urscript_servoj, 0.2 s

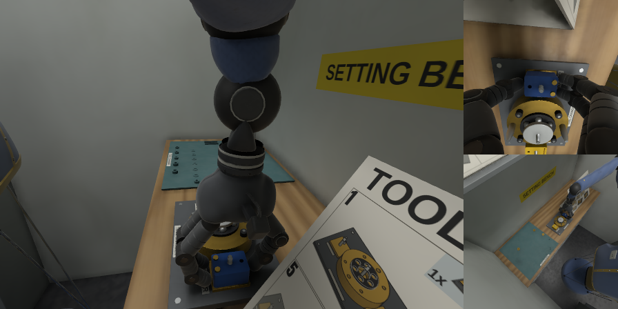R joints 132 69 -136 130 -77 8 -15, 530 -441 35, -3 2 -100, -95 32 3, 61, tips 0 -43 169, 15 41 170, -15 41 171. Torso joints 617. Camera 394 -649 328, 49 79 -37, 86 -51 5
servoj([2.3008, 1.2025, -2.3771, 2.2740, -1.3359, 0.1420, -0.2639])
rq_move(152)
set_thumb([0.000, -0.043, 0.169])
set_index([0.015, 0.041, 0.170])
set_middle([-0.015, 0.041, 0.171])
set_torso([0.617])

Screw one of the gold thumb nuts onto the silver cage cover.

servoj([2.3231, 1.2051, -2.3593, 2.2773, -1.3626, 0.1700, -0.2618])
rq_move(158)
set_thumb([0.000, -0.041, 0.167])
set_index([0.015, 0.037, 0.164])
set_middle([-0.015, 0.037, 0.165])
